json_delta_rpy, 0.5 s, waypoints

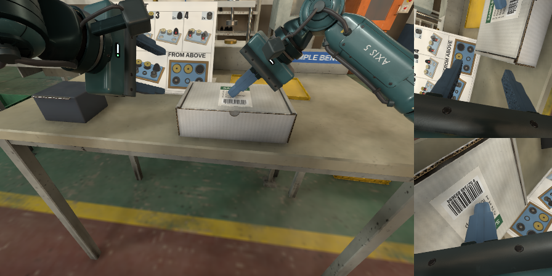R 552 -2 92, 16 64 -75, 17 73 66, 0. L 458 145 161, 83 -32 -46, -48 -1 -87, 60. Base. Head 7 36. Camera 116 11 263, 81 10 -58, 12 -99 0

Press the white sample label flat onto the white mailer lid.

{"right": {"position": {"x": 0.4, "y": 0.0, "z": -2.4}, "rotation": {"roll": -0.1, "pitch": 0.0, "yaw": 0.0}}, "left": {"position": {"x": 0.3, "y": 0.0, "z": -0.3}, "rotation": {"roll": 0.0, "pitch": 0.1, "yaw": 0.0}}, "base": {"forward": 0.1, "left": 0.0, "turn_left": 0.0}}
